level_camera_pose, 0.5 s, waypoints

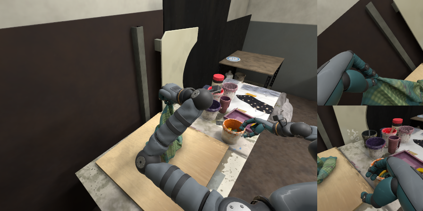R 423 584 568, -64 76 11, 9 -6 99, 35, tips 15 22 124, 23 72 125, 6 72 125, -10 40 66, -21 39 59. L 29 366 538, -26 87 42, 46 49 -74, 0, tips 17 -40 125, 25 -48 125, 8 -50 126, -10 -43 56, -22 -42 51. Camera 803, -2 58 81, 100 3 0
R606646392436576511509494599035t500500500i500500500m500500500r500500500l500500500 L507591385474587542546549426000t500500500i500500500m500500500r500500500l500500500

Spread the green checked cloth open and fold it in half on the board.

R606646392436576511509493599035 L519562382477581553534558426000t501478491i496508497m497510495l501500500
